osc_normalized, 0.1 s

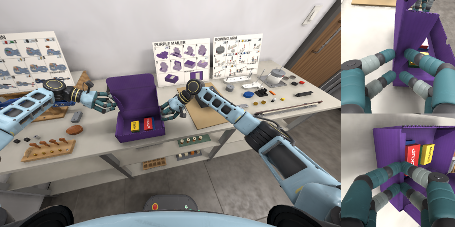R 498 33 81, -12 64 -76, -16 74 65, 0, tips 18 -2 129, 19 9 131, -19 8 132, -19 -4 129. L 530 284 136, 14 -84 -53, -98 -21 8, 11, tips 19 16 128, 19 -11 128, -19 -11 127, -19 9 126. Base. Head 0 50. Camera 128 1 547, 64 0 -77, 0 -100 0

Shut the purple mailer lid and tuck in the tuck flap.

[0.000, 0.000, 0.000, 0.000, 0.000, 0.000, 1.00, 0.000, 0.000, 0.000, 0.000, 0.000, 0.000, 0.000, 0.000, 0.000, 0.000, 0.000, 0.000, -0.024, 0.107, 0.040, 0.000, 0.000, 0.000, 0.02, 0.000, 0.035, 0.004, 0.000, -0.059, 0.003, 0.000, -0.037, 0.005, 0.000, 0.039, 0.006, 0.000, 0.000, 0.000, 0.000, 0.000]
